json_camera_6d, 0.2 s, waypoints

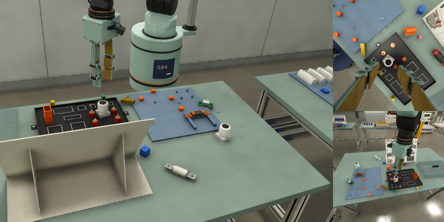R -244 -129 1289, -9 82 56, -43 47 -77, 60. Base. Camera 1617, 10 -82 -56
{"arm": {"position": [-0.244, -0.129, 1.289], "rotation": [0.898, 0.312, -0.309, -0.429, 0.472, -0.770], "gripper": 0.060}, "base": [0.000, 0.000, 0.000]}

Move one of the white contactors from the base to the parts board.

{"arm": {"position": [-0.246, -0.110, 1.301], "rotation": [0.898, 0.312, -0.309, -0.429, 0.471, -0.771], "gripper": 0.060}, "base": [0.000, 0.000, 0.000]}
